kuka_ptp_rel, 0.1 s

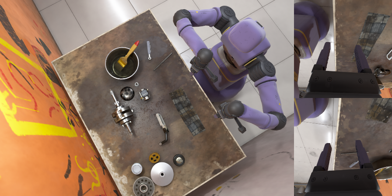R joints 132 22 -80 106 113 -101 -18, 361 -13 142, 0 0 -100, 96 27 0, 50. L joints 133 66 -83 112 -71 111 -44, 374 234 139, 0 0 -100, 100 -6 0, 50. Torso joints 24. Camera 729 160 1185, -8 -16 -98, -86 51 -1

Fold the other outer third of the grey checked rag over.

END
